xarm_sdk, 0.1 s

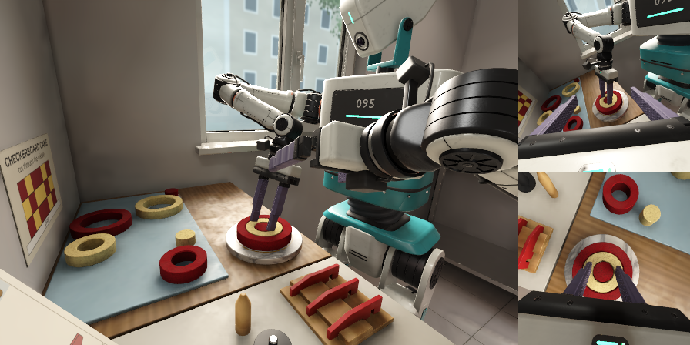R 373 -122 913, 31 1 -95, 4 -100 0, 57. L 419 60 1102, -34 -86 -38, -88 43 -19, 128. Base. Camera 752 323 1209, -61 -75 -26, -78 62 2
right.set_servo_cartesian([373.2, -122.2, 913.2, 179.9, -18.1, 2.5])
right.set_gripper_position(377)
left.set_servo_cartesian([419.2, 59.9, 1102.2, -153.8, -64.9, -140.0])
left.set_gripper_position(850)
base.move(0.0, 0.0, 0.0)

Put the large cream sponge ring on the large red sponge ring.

right.set_servo_cartesian([373.1, -122.2, 915.1, 179.9, -18.1, 2.5])
right.set_gripper_position(423)
left.set_servo_cartesian([419.0, 59.9, 1102.4, -153.8, -64.9, -140.0])
base.move(-0.3, 0.0, 0.0)
